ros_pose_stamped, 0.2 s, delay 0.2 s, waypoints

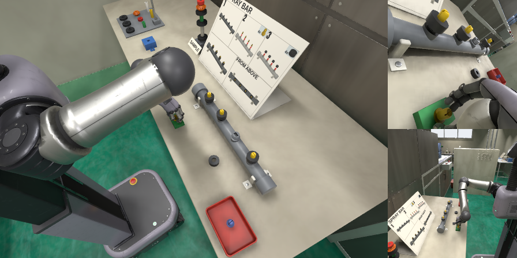R 384 -28 35, 0 0 -100, 27 -96 0, 29, tips 13 20 104, 20 62 106, 5 60 105, -9 34 55. Base. Camera 231 -478 629, 25 50 -83, 83 -55 -8
pose: {position: {x: 0.3841, y: -0.0279, z: 0.0347}, orientation: {x: 0.991, y: 0.134, z: -0.003, w: 0.002}}
gripper: {position: 0.0286}
thumb: {thumb_x: 0.0129, thumb_y: 0.0197, thumb_z: 0.1044}
index: {index_x: 0.0195, index_y: 0.0616, index_z: 0.1056}
middle: {middle_x: 0.0055, middle_y: 0.0603, middle_z: 0.1055}
ring: {ring_x: -0.0086, ring_y: 0.0336, ring_z: 0.0553}
base: {forward: 0.0000, left: 0.0000, turn_left: 0.000}

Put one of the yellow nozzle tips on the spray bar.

pose: {position: {x: 0.3842, y: -0.0280, z: 0.0337}, orientation: {x: 0.988, y: 0.152, z: -0.003, w: 0.001}}
gripper: {position: 0.0138}
thumb: {thumb_x: 0.0129, thumb_y: 0.0254, thumb_z: 0.1046}
index: {index_x: 0.0199, index_y: 0.0514, index_z: 0.1059}
middle: {middle_x: 0.0055, middle_y: 0.0514, middle_z: 0.1057}
ring: {ring_x: -0.0086, ring_y: 0.0337, ring_z: 0.0557}
base: {forward: 0.0002, left: -0.0002, turn_left: 0.000}
